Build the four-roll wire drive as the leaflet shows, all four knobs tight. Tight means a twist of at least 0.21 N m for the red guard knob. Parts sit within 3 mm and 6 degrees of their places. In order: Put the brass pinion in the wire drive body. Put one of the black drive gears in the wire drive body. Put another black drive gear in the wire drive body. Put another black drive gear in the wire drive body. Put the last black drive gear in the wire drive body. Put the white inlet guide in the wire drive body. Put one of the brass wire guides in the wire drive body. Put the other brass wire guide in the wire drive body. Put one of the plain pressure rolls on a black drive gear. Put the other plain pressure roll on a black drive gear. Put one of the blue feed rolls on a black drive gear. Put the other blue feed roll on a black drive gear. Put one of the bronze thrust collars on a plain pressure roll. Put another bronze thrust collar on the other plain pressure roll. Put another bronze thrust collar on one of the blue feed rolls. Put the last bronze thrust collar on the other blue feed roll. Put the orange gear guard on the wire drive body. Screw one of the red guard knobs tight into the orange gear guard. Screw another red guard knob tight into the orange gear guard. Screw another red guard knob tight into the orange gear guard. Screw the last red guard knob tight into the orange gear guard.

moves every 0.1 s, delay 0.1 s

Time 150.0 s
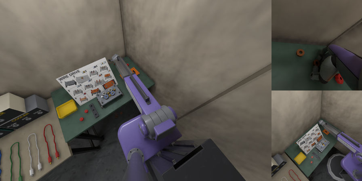C559 R449704470500600500514500599006t517529604i518564604m506536585r491531577l482532569e460648419

Rt501505498m500498496r500499496l502499496
Rt501506498i501493498m500498496r500499496l502500496
Rm500498496r500499496l501499496
Rm500499496r500499496l501499496
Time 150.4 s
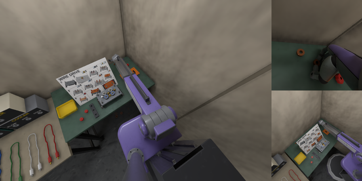C559 R449704470500600500514500599003t518530604i518564604m506533581r492530573l483531564e460648420

Rm500499496r500499496l501499496
Ri501493497m500499496r500499496
R501499499m500499496r500499496l500500498
R503492497m501499496r500499496l500501498
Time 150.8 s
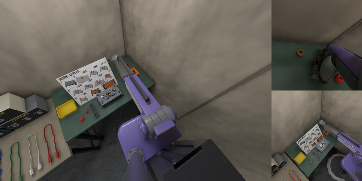C559 R449704470500600500514500599003t518530604i518564605m506532576r492529569l484530559e460648420

R506483492500499500500
R514478480499496501500m500500497r500500496l500501499
R522479468499492501500
R528481459499491502500
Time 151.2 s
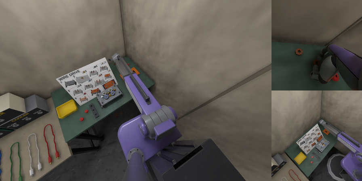C559 R452699465499600499511501599002t518530605i518563605m507531572r492528566l483531557e466642413

R529482454498491503500t500506496i501494497m500501498r500501498
R526482451498493503500
R523482448498496502500
R516482444498502502500
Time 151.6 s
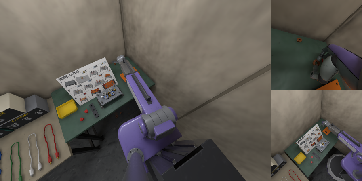C559 R462692447496600498500502600002t518530605i518562604m507532570r492529564l483531557e479636395

R508481439497508502500
R498479435497515502500
R490478433496520501500
R483478432495525501500
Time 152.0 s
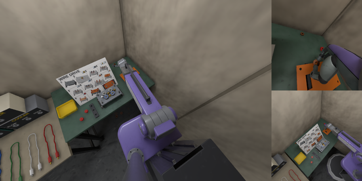C559 R464684423493600496512505599002t518531605i518562604m507532570r492529564l483531557e478628372

R478478432495527500500
R473478434495527500500
R469478437495525500500
R465480438495523500500
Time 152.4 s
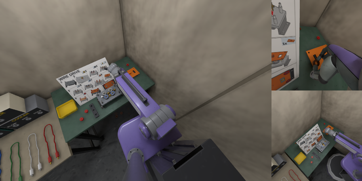C559 R456676397490599494545510589002t518531605i518562604m507532570r492529564l483531557e465620353

R462485439495521501500i501495498
R459496440495519501500
R457505442495518501500
R460510446495515501500
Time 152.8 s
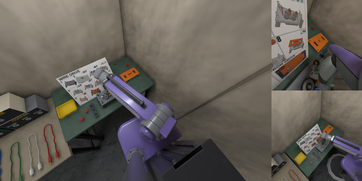C559 R439672371487599492569515570002t518531605i518563604m507532570r492529564l483531557e449618338

R464511452495513501500
R473510462496510500500
R482508474497507500500
R491504487
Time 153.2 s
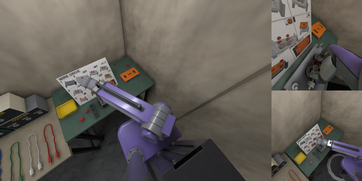C559 R428677355485598490579518559002t518531605i518563604m507532570r492529564l483531557e438620329

R497501496
hold
hold
hold
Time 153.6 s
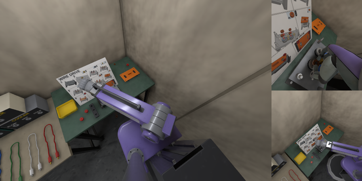C559 R427677354485598489579519558002t518531605i518563604m507532570r492529564l483531557e437621329

R502501499
R502502499
R502503499
R501504500
R501504500
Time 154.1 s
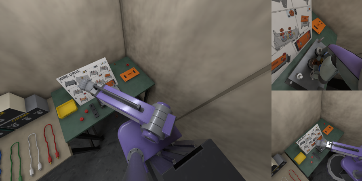C559 R427678354485598489579519558002t518531605i518563604m507532570r492529564l483531557e437622328

R501505500t500506495i501496499
R501504500
R501505500
hold
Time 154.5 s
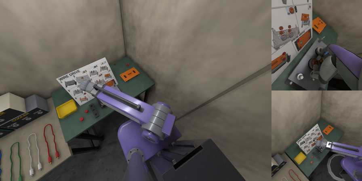C559 R427680354485598489579519558002t518532604i519564605m507532570r492529564l483531557e437623328

hold
R501499500
hold
hold
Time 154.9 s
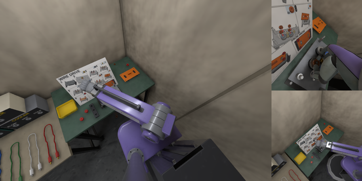C559 R427680354485598489579519558002t518532604i519564605m507532570r492529564l483531557e437623328

hold
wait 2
Rt500503497i500495498
R501499500t500501499i500499499r500500499
Rt500499500i500501500r500500501
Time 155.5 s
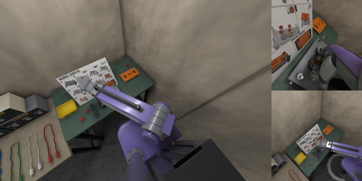C559 R427680354485598489579519558002t518532604i518565605m507532570r492529564l483531557e437623328

Rr499500500
R501498500t500499500i500501500r500500499
Rt500498500i500501500r500500499
Rt500496500i500504500
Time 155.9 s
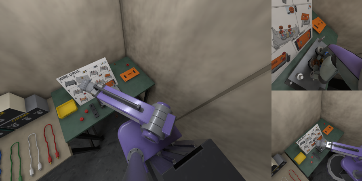C559 R427680354485598489579519558004t518530604i519566605m507532570r492529565l483531557e437623328

R501497501t499494500i499505500m500501506r500500503l500500502
R504490506502498498500m500502509l500500508
R508484514504494496500m500502509r499502509l500500506
R519486531505487496500t500499500m499502508l500501508
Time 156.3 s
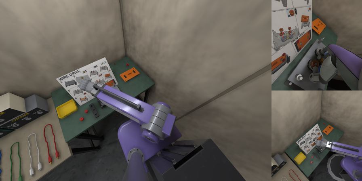C559 R428677356488599491578515561013t517524604i518571605m507534578r492529570l483531562e437621329

R528493548506481496500m499502507r499502506l500501505
R535498560506477496500m500502506l499501504
R536499563507476495500m500501504r500501502l500501502
R537500565507476495500r500500502l500501502
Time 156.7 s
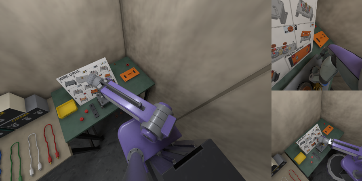C559 R440675377495600495558507581015t517524604i518572605m506536585r491531576l482532568e449621339

R537502564506475496500
R536507564504471497500m500500501l500500502
R534512565503467499500l500500502
R528516567502463500500
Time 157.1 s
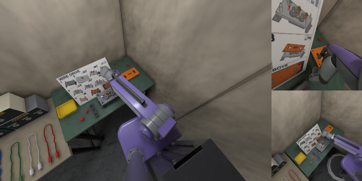C559 R453678402501600498523502597015t517524604i518572605m506536587r491531578l482532570e466624356

R520516568501462501500
R511516569502464501500
R502515568502468501500
R494514562502474501500
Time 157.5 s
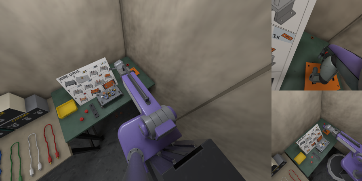C559 R457685431501600499472501596015t517524604i518572605m506536587r491531578l482532570e478630380

R488513557501480501500
R482513553501486501500
R476514551501492501500
R470514549
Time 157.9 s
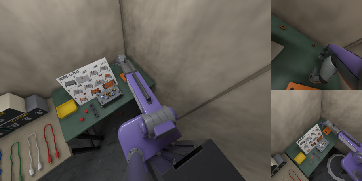C559 R451690449501600499456501590015t517524604i518572605m506536587r491531578l482532570e476635403

R465514548501501501500
R464513543501505501500
R466513537501506501500
R474513527501506501500
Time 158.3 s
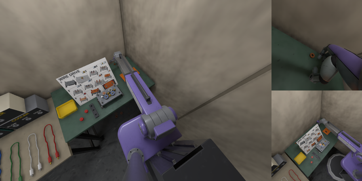C559 R438695466501600499460501591015t517524604i518572605m506536587r491531578l482532570e463640420

R482513517
R492509508
R497503502500501500500
hold
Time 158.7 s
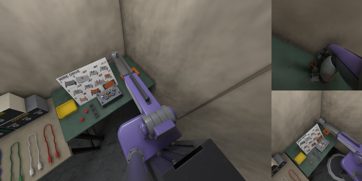C559 R433699471500600500463500593015t517524604i518572605m506536587r491531578l482532570e458644424

hold
R501499499
R501503499
R500508499501500501500
R500512499
